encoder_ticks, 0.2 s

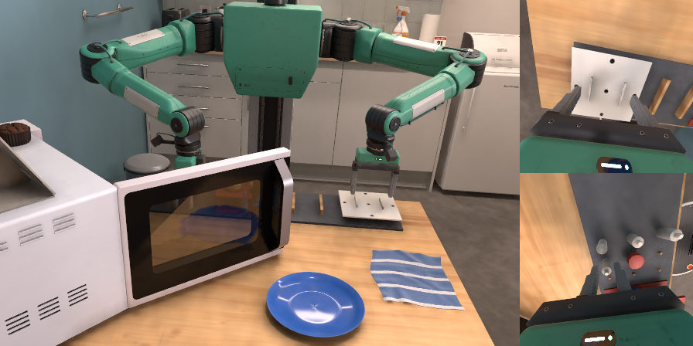R joints 80 39 -100 99 -101 75 -29, 575 -182 54, -1 0 -100, -100 -1 1, 29. L joints 82 61 -101 111 -101 74 -128, 520 327 76, 1 -1 -100, 1 -100 1, 94. Torso joints 603. Base. Camera 1708 94 634, -91 -7 -41, -9 100 4
2957,2494,908,3174,904,2902,1724,29,2980,2746,897,3307,903,2887,588,94,603,0,0,2048

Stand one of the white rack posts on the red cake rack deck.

2950,2492,906,3170,898,2895,1724,29,2980,2747,897,3307,903,2887,589,94,603,0,0,2048
